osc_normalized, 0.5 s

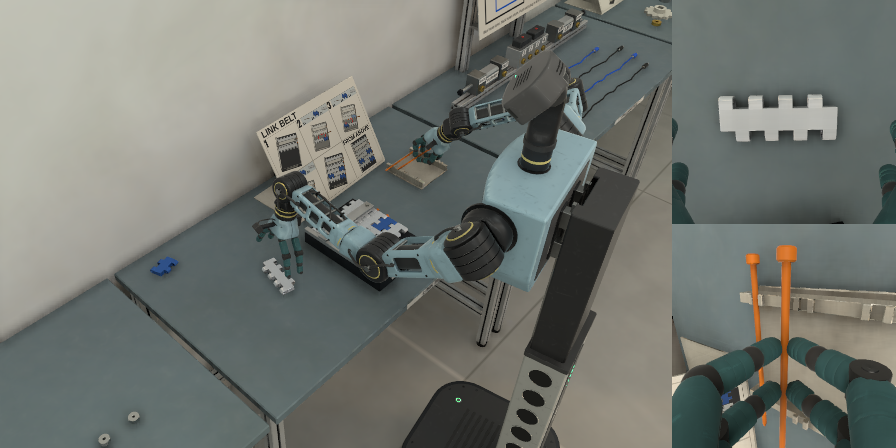R 515 -446 59, 57 -10 -82, -81 14 -57, 2, tips 19 -9 131, 19 10 130, -19 9 131, -19 -10 130. L 608 191 75, 9 19 -98, 92 -40 0, 112, tips 19 79 124, 19 -79 123, -19 -79 123, -19 79 123. Base. Camera -215 1156 1327, 41 -62 -67, -83 -55 0

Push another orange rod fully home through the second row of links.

[-0.001, -0.004, 0.000, 0.000, 0.000, 0.000, 1.00, 0.000, 0.008, -0.007, 0.000, -0.014, -0.003, 0.000, -0.008, -0.001, 0.000, 0.003, -0.005, -0.001, 0.006, 0.003, 0.000, 0.000, 0.000, -1.00, 0.000, 0.000, 0.000, 0.000, 0.000, 0.000, 0.000, 0.000, 0.000, 0.000, 0.000, 0.000, 0.000, 0.000, 0.000]
